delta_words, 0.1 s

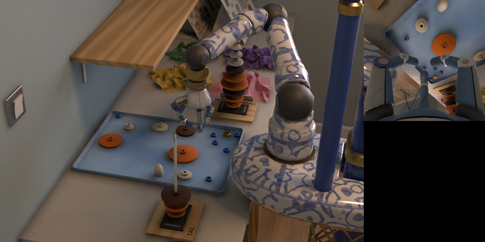R 39 1018 1566, 0 100 -1, -20 1 98, 28, tips 0 -22 132, 19 11 133, -19 11 132. Base. Camera 1184, 0 54 84, 100 1 0

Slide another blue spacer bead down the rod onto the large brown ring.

R right 13 down 30 away 33 tipaway 0t500500500i500500500m500500500 B500500500
